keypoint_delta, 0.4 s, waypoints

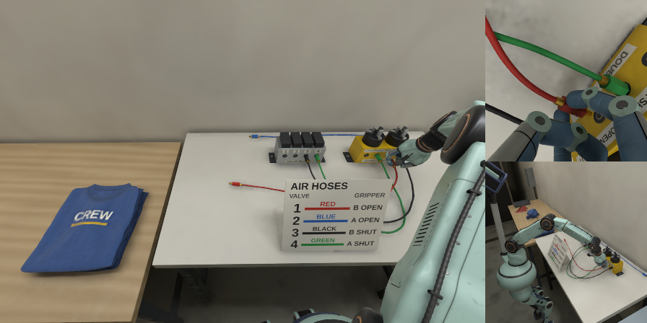R 603 612 544, 0 96 29, -3 -29 96, 19, tips 0 28 100, 12 2 142, -12 1 142. Base. Camera 670, 0 74 67, 100 0 0

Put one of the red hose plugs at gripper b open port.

R501500508498496514498505485t500500500i484498491m516499491 B500500500
